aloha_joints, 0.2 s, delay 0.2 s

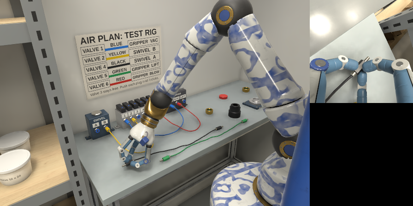R joints -21 30 11 119 58 33 -59, 377 348 37, -11 57 -81, 79 55 28, 11, tips 0 -15 132, 9 5 130, -12 8 132. Torso joints 519. Base. Camera -224 462 532, 85 -32 -41, -37 -93 -5
[-0.372, 0.516, 0.198, 2.068, 1.010, 0.576, -1.032, 0.07, 0.000, -0.015, 0.132, 0.009, 0.005, 0.130, -0.012, 0.008, 0.132, 0.519, 0.000, 0.000, 0.000]

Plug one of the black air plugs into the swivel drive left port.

[-0.374, 0.497, 0.189, 2.067, 0.990, 0.595, -1.008, 0.00, 0.000, -0.009, 0.129, 0.009, 0.005, 0.131, -0.006, 0.001, 0.127, 0.519, 0.000, 0.000, 0.000]
